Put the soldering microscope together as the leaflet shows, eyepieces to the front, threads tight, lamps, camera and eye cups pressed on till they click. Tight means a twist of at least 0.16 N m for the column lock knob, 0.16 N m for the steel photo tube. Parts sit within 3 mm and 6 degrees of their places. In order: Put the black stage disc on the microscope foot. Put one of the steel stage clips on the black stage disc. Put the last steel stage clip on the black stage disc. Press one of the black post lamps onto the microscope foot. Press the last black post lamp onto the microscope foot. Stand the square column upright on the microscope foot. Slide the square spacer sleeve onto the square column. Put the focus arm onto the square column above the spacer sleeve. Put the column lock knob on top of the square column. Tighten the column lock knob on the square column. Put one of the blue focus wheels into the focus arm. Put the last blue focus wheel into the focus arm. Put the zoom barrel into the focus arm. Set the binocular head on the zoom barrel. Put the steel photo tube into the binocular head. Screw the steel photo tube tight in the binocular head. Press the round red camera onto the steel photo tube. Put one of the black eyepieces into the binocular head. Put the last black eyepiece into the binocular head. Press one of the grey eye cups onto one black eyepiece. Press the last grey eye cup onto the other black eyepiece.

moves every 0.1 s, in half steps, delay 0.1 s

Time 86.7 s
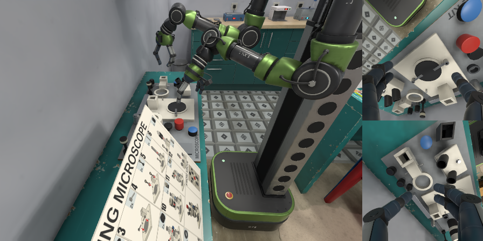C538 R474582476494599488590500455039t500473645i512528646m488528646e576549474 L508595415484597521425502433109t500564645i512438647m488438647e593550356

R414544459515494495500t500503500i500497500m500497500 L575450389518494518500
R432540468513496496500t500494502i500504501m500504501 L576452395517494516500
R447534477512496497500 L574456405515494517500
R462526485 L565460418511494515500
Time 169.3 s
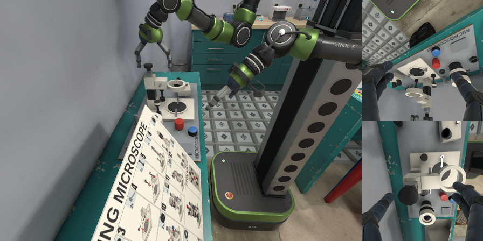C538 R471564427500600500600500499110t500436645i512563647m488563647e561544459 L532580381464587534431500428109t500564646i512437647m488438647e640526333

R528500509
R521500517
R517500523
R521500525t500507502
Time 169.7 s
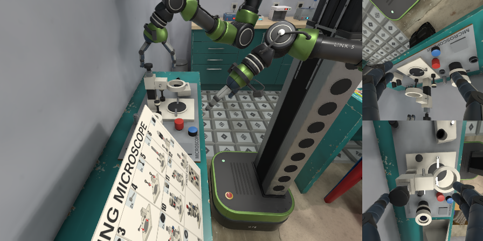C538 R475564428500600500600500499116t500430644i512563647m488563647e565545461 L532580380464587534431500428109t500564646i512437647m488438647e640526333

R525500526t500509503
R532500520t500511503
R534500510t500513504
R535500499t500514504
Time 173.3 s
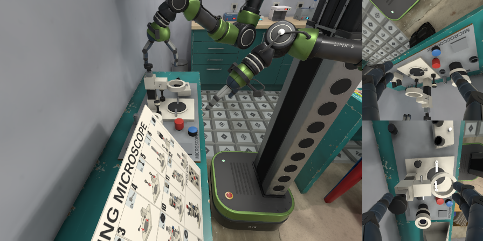C538 R478564433499600500600501497110t500436646i512563647m488563647e567546463 L532580381464587534431500428109t500564646i512437647m488438647e640526333

R536502487
R534502479t500506501
R527502474t500502501
R520502468t500498500
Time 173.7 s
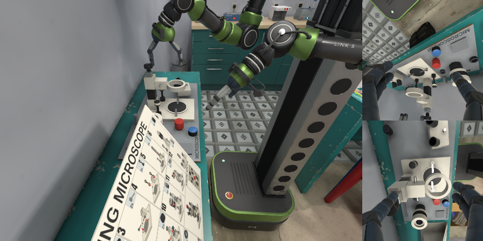C538 R483565432499600500600501497101t500445647i512563647m488563647e571547463 L533580381464587534431500428109t500564646i512437647m488438647e640526333

R510500469t500495500
R501500471t500493499
R493498472t500492499
R488498475t500491498
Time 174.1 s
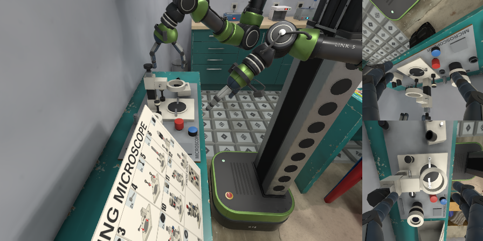C538 R485565427500600500600500498102t500444647i512563647m488563647e571547462 L533580380464587534431500428109t500564646i512437647m488438647e640526333

R481498478t500490498
R472500482t500488497
R465500492t500487497
R462500505t500485496
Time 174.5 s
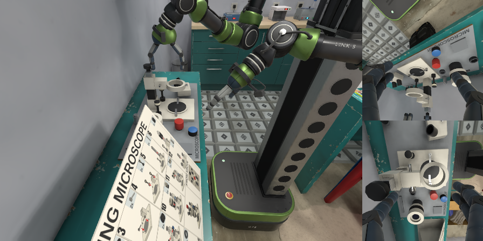C538 R483565423500600500600500499102t500444647i512563647m488563647e568546460 L533580380464587534431500428109t500564646i512437647m488438647e640526333

R466500516t500486496
R473498526t500486496
R481498534
R489496534
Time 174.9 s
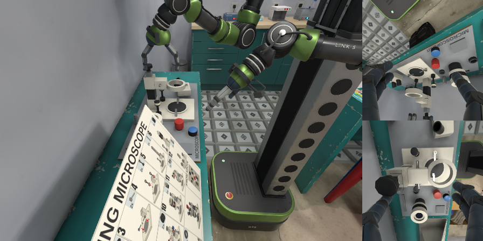C538 R478565423501600500600499501115t500431644i512563647m488563647e565545459 L532580380464587534431500428109t500564646i512437647m488438647e640526333

R498496532t500501500
R504496527t500504501
R506498526t500506502
R510500526t500508502
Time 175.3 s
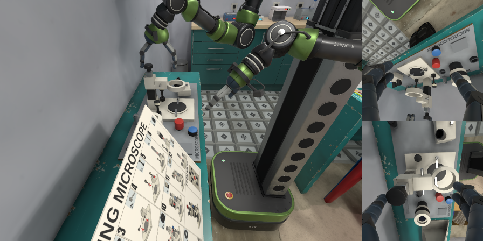C538 R476565428500600500600500499120t500426642i512563647m488563647e565545461 L532580381464587534431500428109t500564646i512437647m488438647e640526333

R517500525t500509503
R524500522t500511503
R532500516t500512503
R536500505t500513504
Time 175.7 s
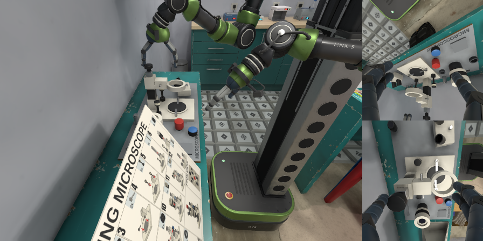C538 R477565431500600500600500499118t500428643i512563647m488563647e567546462 L532580381464587534431500428109t500564646i512437647m488438647e640526333

R537500494t500514504
R534500484t500513503
R527502474t500511502
R521504465
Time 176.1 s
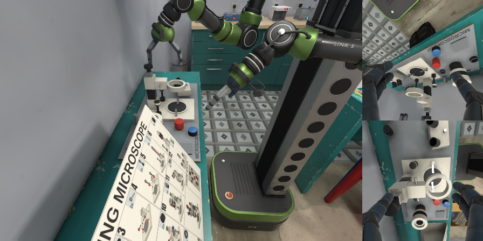C538 R482565433499600500600501497109t500437646i512563647m488563647e571547464 L533580381464587534431500428109t500564646i512437647m488438647e640526333

R511504462
R501502464t500498500
R494500469t500496500
R488498475t500493500
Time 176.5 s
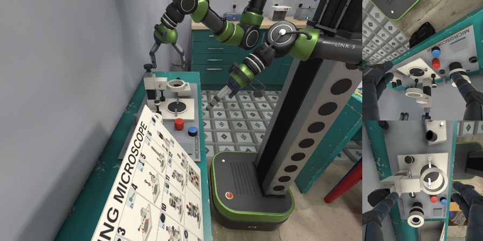C538 R485565427500600500600500498101t500445647i512563647m488563647e571547462 L533580380464587534431500428109t500564646i512437647m488438647e640526333

R486498480t500491499
Rt500489498
R490498494t500487497
Rt500486497
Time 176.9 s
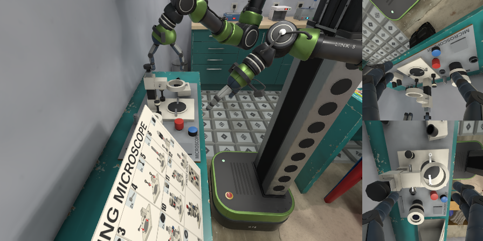C538 R483565423500600500600500499101t500445648i512563647m488563647e569547460 L533580381464587534431500428109t500564646i512437647m488438647e640526333

Rt500485496
Rt500486496
Rt500487496
Rt500488496
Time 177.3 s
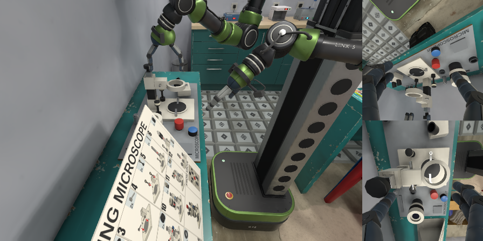C538 R483565422501600500600499500107t500439646i512563647m488563647e568546460 L533580380464587534431500428109t500564646i512437647m488438647e640526333

Rt500488496
hold
R494496510t500489496
R486496507
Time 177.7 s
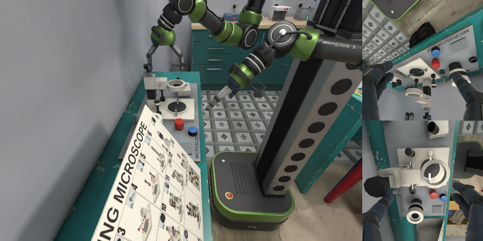C538 R483565422501600500600499500111t500436645i512563647m488563647e568546460 L533580380464587534431500428109t500564646i512437647m488438647e640526333

R477496507
R471496509
R471498514t500493498
R475498521t500495499
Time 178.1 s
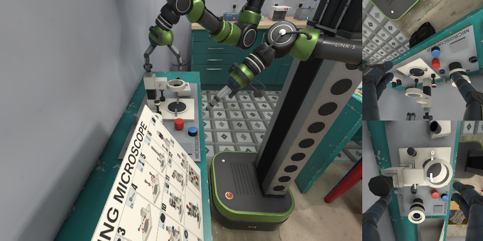C538 R481566422501600500600499501115t500432644i512563647m488563647e567546459 L533580380464587534431500428109t500564646i512437647m488438647e640526333

R481500525t500499500
R487500528t500502501
R492500530t500505502
R499500531t500507502
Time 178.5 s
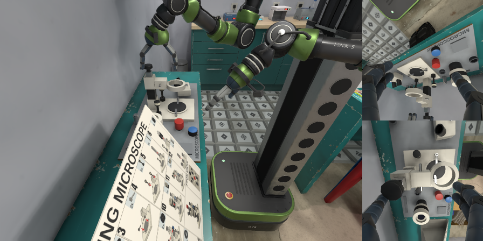C538 R477566425500600500600500500119t500427643i512563647m488563647e565545460 L532580381464587534431500428109t500564646i512437647m488438647e640526333

R506500531t500508502
R512500530t500509503
R518500529t500510503
R525500526t500512503
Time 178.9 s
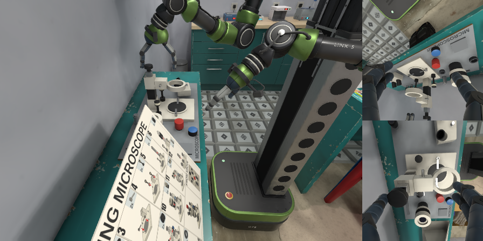C538 R476566429500600500600500499118t500428643i512563647m488563647e565546461 L532580380464587534431500428109t500564646i512437647m488438647e640526333

R532500520t500513503
R537498509t500515504
R539498497t500515504
R537498485t500515503
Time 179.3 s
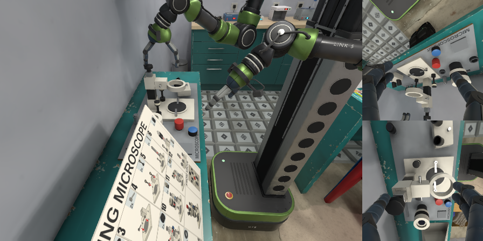C538 R479565433499600500600501498115t500431644i512563647m488563647e569547463 L532580381464587534431500428109t500564646i512437647m488438647e640526333

R530500475t500512502
R522502467
R514502464t500502501
R505500469t500497500
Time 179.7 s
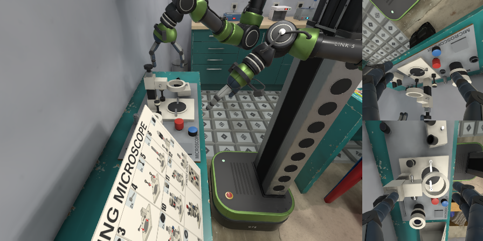C538 R484565430499600500600501497100t500446647i512563647m488563647e572548463 L533580381464587534431500428109t500564646i512437647m488438647e640526333

R501500473t500494499
R493500477t500492498
R485498478t500491498
R478498482t500490498
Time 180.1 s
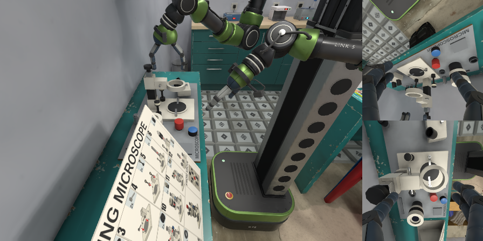C538 R484566425500600500600500498102t500444647i512563647m488563647e571547462 L532580380464587534431500428109t500564646i512437647m488438647e640526333

R471498485t500488498
R467498496t500486497
R466498507t500485496
R467498520t500486496
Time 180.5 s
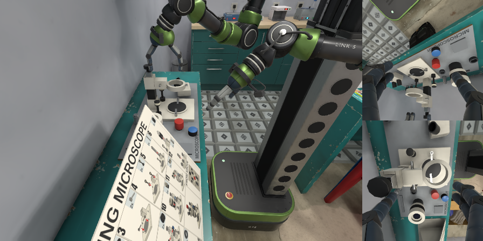C538 R481566422500600500600500499104t500442647i512563647m488563647e567546460 L533580380464587534431500428109t500564646i512437647m488438647e640526333

R474498530t500488496
R483498535
R491500533t500498499
R489500523t500502501
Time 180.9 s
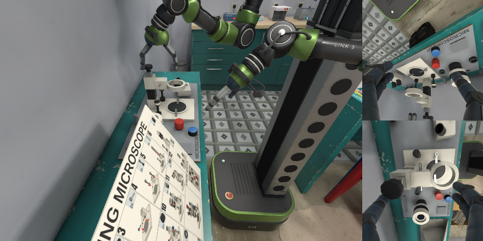C538 R477566425500600500600500500119t500427643i512563647m488563647e565545460 L532580380464587534431500428109t500564646i512437647m488438647e640526333

R482500513t500504502
R483498506t500506503
R488498503t500506502
Rt500505501
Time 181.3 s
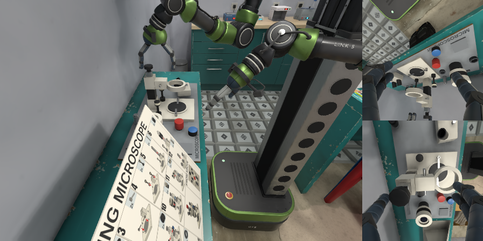C538 R474566428500600500600500499116t500430644i512563647m488563647e564545460 L532580381464587534431500428109t500564646i512437647m488438647e640526333

Rt500504501
hold
hold
R496500500t500508500i500492500m500491500
R489500501t500511500i500488500m500488500
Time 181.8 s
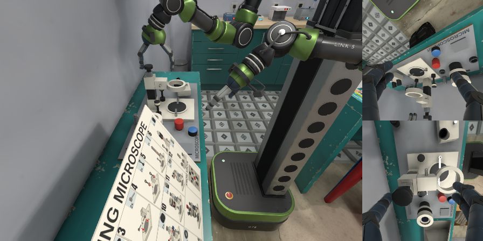C538 R473566428500600500600500499110t500436646i512563647m488563647e563545460 L532580381464587534431500428109t500564646i512437647m488438647e640526333

R479498501t500499500i500489500m500488500
R472496502i500489500m500488500
R465494501i500488500m500488500
R465496501i500488500m500488500
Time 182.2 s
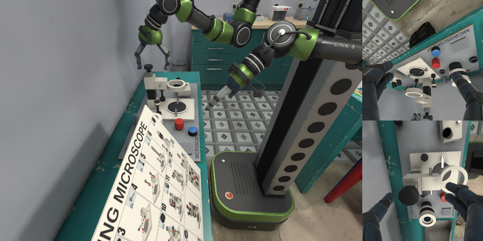C538 R470566427500600500600500499094t500437646i512549647m488547647e561544459 L532580381464587534431500428109t500564646i512437647m488438647e640526333

R468496502i500488500m500488500
R475498503i500488500m500488500
R486498502t500502500i500499500m500499500
Rt500509501i500498500m500498500
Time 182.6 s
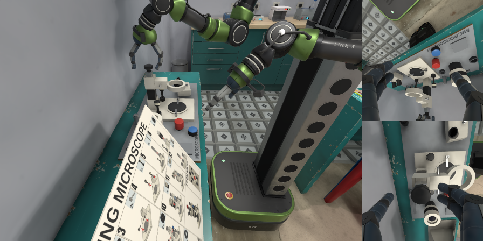C538 R465566428500600500600500499081t500436646i512535647m488533647e556542458 L532580381464587534431500428109t500564646i512437647m488438647e640526333

R498498501t500507500i500495500m500497500
Rt500511500i500495500m500495500
Rt500510499i500496500
Rt500510500i500498500m500498500
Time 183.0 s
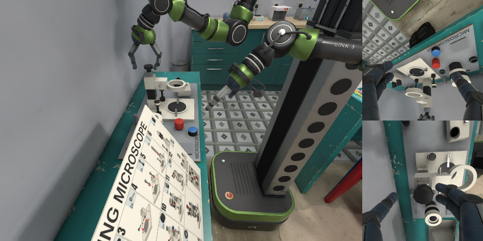C538 R464565428500600500600500499068t500447646i512531647m488531647e556542458 L532580381464587534431500428109t500564646i512437647m488438647e640526333

Rt500511500
Rt500512500
Rt500511500
hold
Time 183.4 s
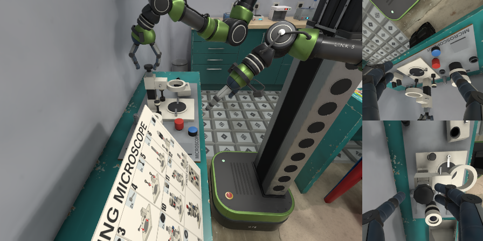C538 R464565428500600500600500499053t500460646i512530647m488530647e556542458 L532580381464587534431500428109t500564646i512437647m488438647e640526333

Rt500504499i500495499m500496499
Rt500504500i500496500m500497500
Rt500511500i500489500m500489500
Rt500512500i500488500m500489500
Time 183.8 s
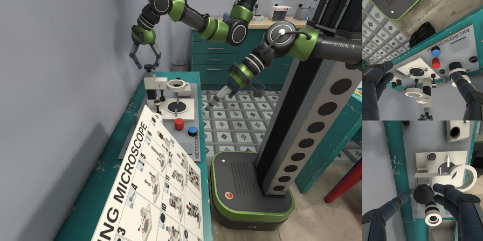C538 R464566428500600500600500499043t500467645i512527647m488527646e556542458 L532580381464587534431500428109t500564646i512437647m488438647e640526333

Rt500512500i500493500m500490500
Rt500502499i500497499m500498499
Rt500507497i500493497m500495497
Rt500513495i500489496m500490496
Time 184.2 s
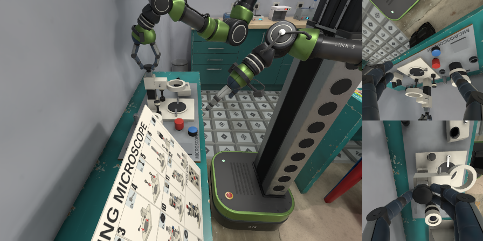C538 R464565428500600500600500499031t500474646i512522647m488522647e556542458 L532580381464587534431500428109t500564646i512437647m488438647e640526333

Rt500515495i500487496m500488496
R503498501500504500500i500487496
R503498501500526500500
R503498501500552500500
R501496502500572500500
